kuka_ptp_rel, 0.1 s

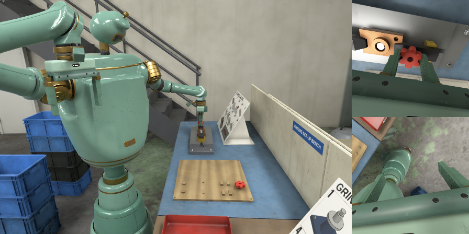R joints 141 65 -106 123 -105 129 -168, 328 -291 450, 0 0 -100, 0 -100 0, 110. L joints 120 137 -121 90 99 -93 -161, 62 673 92, 0 0 -100, -52 86 0, 40. Torso joints 403. Base. Camera 925 -584 588, -63 73 -28, 76 64 -4

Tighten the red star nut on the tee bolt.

L: PTP_REL {A1 0.05, A2 0.04, A3 0.02, A4 -0.02, A5 -0.10, A6 0.11, A7 -0.12}
L: GRIP(30.1)
